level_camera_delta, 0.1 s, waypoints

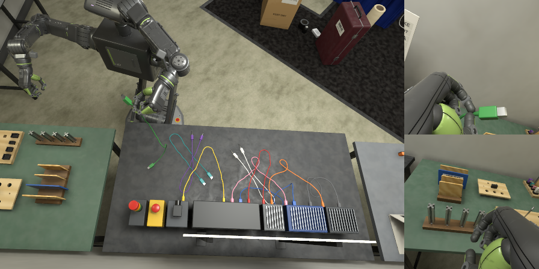R -751 1028 658, 35 92 -14, -35 -1 -94, 4, tips 17 33 106, 18 61 108, 6 44 74, -10 40 66, -21 39 59. L -202 697 398, -91 36 -20, -21 2 98, 0, tips 13 -39 106, 19 -51 108, 7 -45 64, -10 -43 57, -21 -41 51. Base. Camera 1258, 5 92 40, 100 -6 0

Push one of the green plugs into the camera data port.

R500500500499500500500t500500500i500500500m500500500r500500500l500500500 L558512430497486510500t505494497i501506496m500500500r500500500l500500500 B500499500
